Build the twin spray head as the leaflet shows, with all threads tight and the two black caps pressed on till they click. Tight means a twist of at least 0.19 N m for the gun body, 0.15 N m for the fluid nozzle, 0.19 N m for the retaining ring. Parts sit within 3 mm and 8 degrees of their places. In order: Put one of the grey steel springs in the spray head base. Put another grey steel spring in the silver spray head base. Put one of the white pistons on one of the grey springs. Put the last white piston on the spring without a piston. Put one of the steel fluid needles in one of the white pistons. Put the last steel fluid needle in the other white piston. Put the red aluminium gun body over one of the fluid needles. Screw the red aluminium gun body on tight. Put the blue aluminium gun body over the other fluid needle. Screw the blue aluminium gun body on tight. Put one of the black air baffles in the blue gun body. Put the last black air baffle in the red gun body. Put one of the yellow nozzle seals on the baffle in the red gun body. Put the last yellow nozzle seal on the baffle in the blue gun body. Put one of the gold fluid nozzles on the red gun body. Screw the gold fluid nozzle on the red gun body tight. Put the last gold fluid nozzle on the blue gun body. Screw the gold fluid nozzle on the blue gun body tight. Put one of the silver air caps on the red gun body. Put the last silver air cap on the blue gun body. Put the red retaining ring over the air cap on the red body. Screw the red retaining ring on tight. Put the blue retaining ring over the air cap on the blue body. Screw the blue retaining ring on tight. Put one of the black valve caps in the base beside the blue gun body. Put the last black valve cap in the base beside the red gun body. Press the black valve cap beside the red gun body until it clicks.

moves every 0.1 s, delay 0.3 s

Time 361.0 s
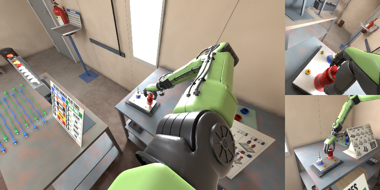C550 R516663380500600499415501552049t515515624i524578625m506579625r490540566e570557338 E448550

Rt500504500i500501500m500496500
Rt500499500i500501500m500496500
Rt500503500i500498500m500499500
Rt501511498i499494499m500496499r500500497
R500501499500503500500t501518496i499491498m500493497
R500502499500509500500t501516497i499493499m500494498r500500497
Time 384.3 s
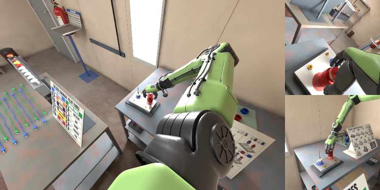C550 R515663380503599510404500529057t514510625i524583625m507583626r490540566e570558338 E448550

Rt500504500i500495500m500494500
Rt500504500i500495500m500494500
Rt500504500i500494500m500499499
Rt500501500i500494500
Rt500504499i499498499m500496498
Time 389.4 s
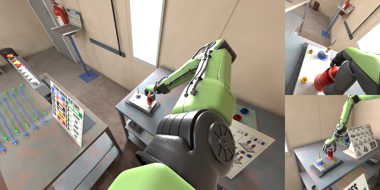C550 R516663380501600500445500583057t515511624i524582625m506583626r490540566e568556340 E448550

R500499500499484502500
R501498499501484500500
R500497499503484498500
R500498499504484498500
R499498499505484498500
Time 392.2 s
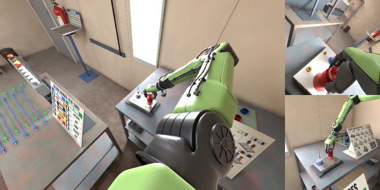C550 R516663380502600505409500542037t514520624i524572625m506572625r490540561e570557338 E448550

R501504500497516501500r500501498
R500504499500516500500r500501498
R500503499503516498500
R500503499503517497500
R500502499501516499500t504519496r500502499
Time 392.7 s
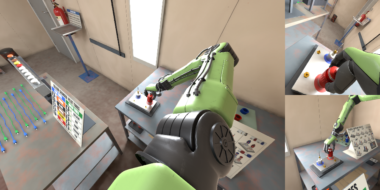C550 R515663381499600498425501566036t514520624i524571625m506571625r490541558e570558339 E448550

R501501499499516501500
R501501499499516502500
R501501499499516501500
R501501499499517501500
R501501499499517502500
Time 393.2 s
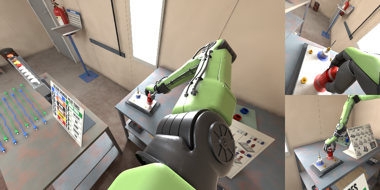C550 R515663380500600500447500585036t514520624i524571625m506572625r490543556e568556340 E448550

R501501499500516503500
R501501499500516505500
R501501499499516506500
R501501499499513506500
hold
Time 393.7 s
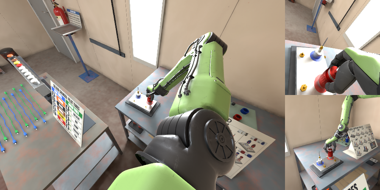C550 R516663380496600501474498596036t514520624i524572625m506572625r490543556e560552344 E448550

R500501499500502501500t502509498i499495499m500496499
Rt500499500i500499500m500499500
Rt500498500i500501500m500501500
Rt500497500i500503500m500502500
R500500499t500497500i500504500m500504500
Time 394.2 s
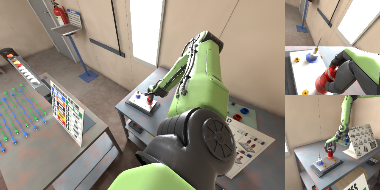C550 R516663380490599501489497599037t515520624i524572625m506572625r490543556e557551345 E448550

Rt500493500i500508500m500509500r500499502
Ri500508500r500499505
Rr500499505
Rt501498500r500499505
Ri499500500r500499505
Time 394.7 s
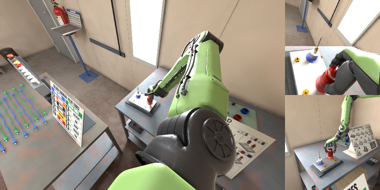C550 R516663380490599501488498599051t514514624i524579625m506580625r490543557e557551345 E448550

R500499500500497498500r500499504
R499499500500490495500r500499503
R499499500500486494500
R499500500500484494500
R499500500499484496500
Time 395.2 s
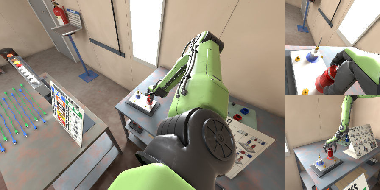C550 R516663380491600501485498599057t515511624i523583625m506583625r490541565e557551345 E448550

R499500500500484497500
R500500499500484498500
R500500499501484498500
R500501500501484499500
R499502500501484499500
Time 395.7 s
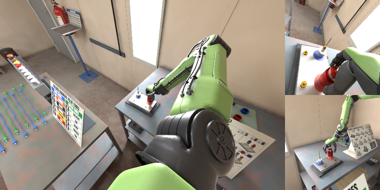C550 R516663380500600500458500591057t515511624i523583625m506583625r490540566e563553342 E448550

R499502500499484500500
R500501501497484502500
R501499501496484503500
R501498500498484502500
R500497499501484500500
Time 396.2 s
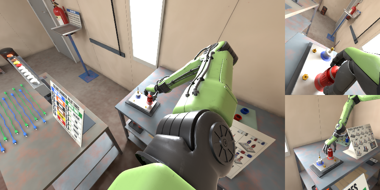C550 R515664380501600500433501575057t515511624i523583625m506583625r490540566e569557339 E448550

R499498499503484499500
R499498499505484498500
R500498499505484498500
R500498499505484497500
R500499499506484497500
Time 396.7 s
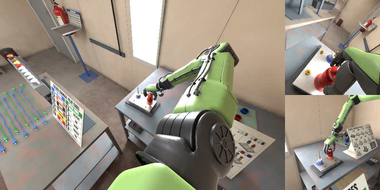C550 R515663380501600500415500552057t515511624i523583625m506583625r490540566e570558338 E448550

R500499499505487498500
hold
hold
hold
Rt500506500i500495500m500495500
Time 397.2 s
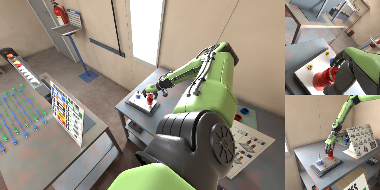C550 R516662380503599510404500528057t515511624i523583625m506583625r490540566e570557338 E448550

hold
Ri500495500m500495500
Rt500504500i500495500m500495500
Rt500504500i500495500m500495500
Ri500495500m500495500
Rt500503500i501500500m500495500
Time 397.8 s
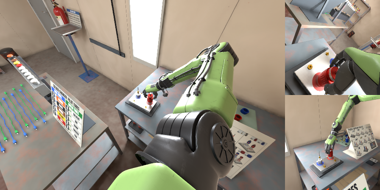C550 R516662380503599510404500528046t515516624i523577625m506577625r490540566e570557338 E448550

Rt500500501i500499500m500499500
Rt500507499i500496499m500497499r500500499
Rt501513498i499493499m500494498r500500497
Rt501511498i499494499m500495498
Rt501511498i499494499m500494498r500500497
R500500500499503501500r500500497
R500500500497510501500
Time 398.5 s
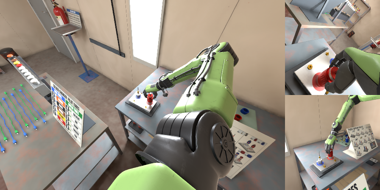C550 R516662380503599510404500528037t515520624i524573625m506573625r490541564e570557338 E448550

R500501501495515502500r500500497
R500501501494516502500
R500502501495516503500r500501497
R500502501495516502500t501513498i499493499
R500502501496516502500t502516497m500493499r500501498
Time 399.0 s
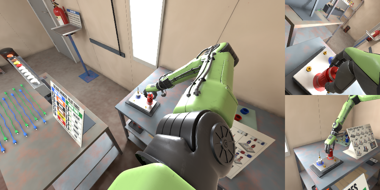C550 R516663380502600504409500542037t515520624i524573625m506572625r490541559e570557338 E448550

R500503500497517501500t502518496i499492498m500493498r500501499
R500503500500517500500t503518496
R500503499503516498500i499493499r499501499
R500502499503516497500t506518496i499494499
R500501499502517498500
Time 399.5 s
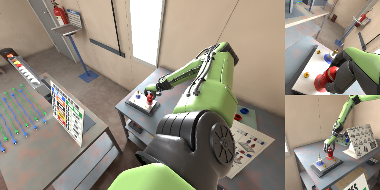C550 R515663381499600497425501566037t513520624i524571625m506572625r490542556e570557339 E448550

R501501500500517500500
R501500500499517502500
R501500500499517502500t510518497
R501500500499517502500
R500500500500517502500
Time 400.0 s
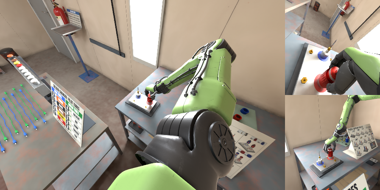C550 R515663380501600500447500585037t511520624i524571625m507572624r489543556e567555340 E448550

R499500499500517503500t511518496i498493498
R499500499500517505500
R500500499500517506500t513518496i498492498m499493498
R500500500500514505500
R500500500500508503500
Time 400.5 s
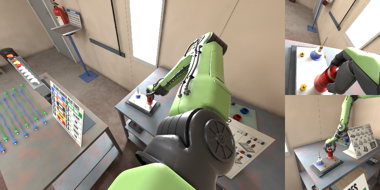C550 R516663380496600500473499596036t510521623i524572625m506572625r489543556e559552344 E448550

Rt505509499i499496499m500496499
Rt500499500i500501500m501500500
Rt500498500i500502500m500501500
Rt500498500i500503500m500503500
Rt501497500i500504500m500504500
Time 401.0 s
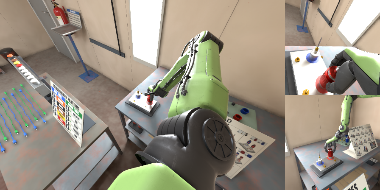C550 R516663380490599501488498599037t513520624i524572625m506573625r489543556e557551345 E448550

Rt501493500i500507500m500508500r500499502
Rt502493500i500507500r501498506
Rr501497507
Rr500498506
Rr500500504
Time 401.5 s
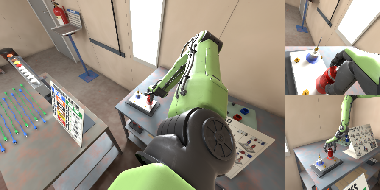C550 R516663380490599501489498599051t513514624i524579625m506580625r489542557e556551345 E448550

R500500500500496498500t501500501r500500503
R500500500500490495500
R499499500500486494500r500500501
R499499500500484495500
R500499500500484496500
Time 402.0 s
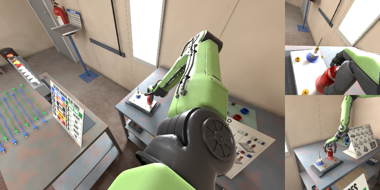C550 R516663380492600501485498599057t515510624i524582625m506582625r490540565e556551345 E448550

R500500500500484497500
R500500499500484498500
R499501499501483498500
R499501500501484499500
R499501500500484499500
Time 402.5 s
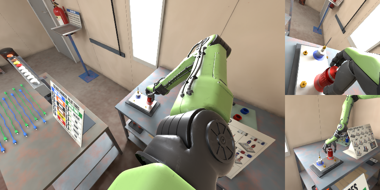C550 R516663380500600500458500591056t515511625i524582625m506582625r490540566e563553342 E448550

R500501500499484500500
R500501501497484502500
R500500501497484503500
R500498500499484502500
R500498499501484500500
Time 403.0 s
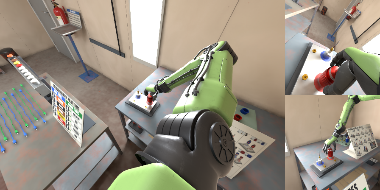C550 R516664380501600500433501574056t515511625i524582625m506582625r490540566e569557339 E448550

R500498499503484499500
R499498499504484498500
R499498499505484497500
R500498499506484497500
R500498499506484498500
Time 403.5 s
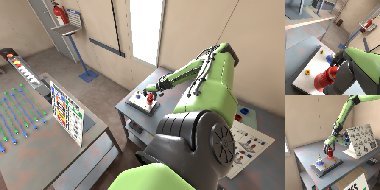C550 R515663380500600500415500552056t515511625i524582625m506582625r490540566e571558338 E448550

R500499499504488499500
R500500499502494499500
hold
hold
Rt500504500i499496501m500496501
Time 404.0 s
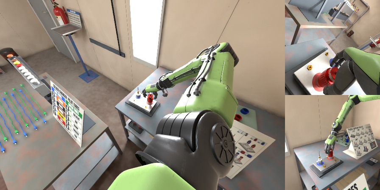C550 R515662380503599510404500529056t515511625i524582625m506582625r490540566e570557338 E448550

Ri499495501
Rt500504499i500495500m500495500
Rt500504500i500495500m500494500
Rt500504500i500495500m500494500
Rt500504500i500495500m500495500
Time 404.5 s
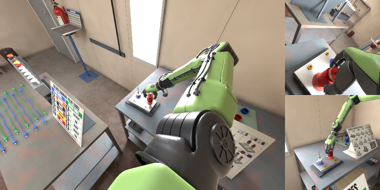C550 R515662380503599510404500528050t515514625i523578626m506579626r490540566e570557338 E448550

Rt500504500i500494500m500494500
Rt499500500i500499500m500499500
Rt500507499i500496499m500496498r500500499
Rt501515497i499493498m500494497r500500497
Rt502520496i499491498m500491497
Rt502518496i499491498r500500497
R500499499500501500500t502519496i499489498m500490497r500500497
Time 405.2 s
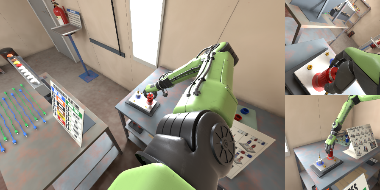C550 R515662380503599510404500528040t515517625i524573626m506572626r490540566e570557338 E448550

R500499500498506501500
R500500500495512502500t502518496r500500497
R500501501494516502500
R500501501495517502500i498490498m499489497r500501497
R500501501495517502500t506519496
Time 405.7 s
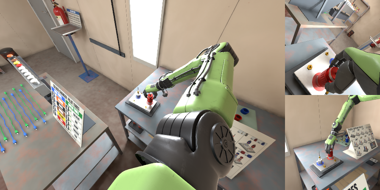C550 R516663380503600509405500531037t514520624i524572625m507572625r490540561e570557338 E448550

R501502501496517502500
R501503501497517502500t510519496r500501499
R501503500498517501500
R501503500501517498500t512519496r500501499
R500502500503517497500
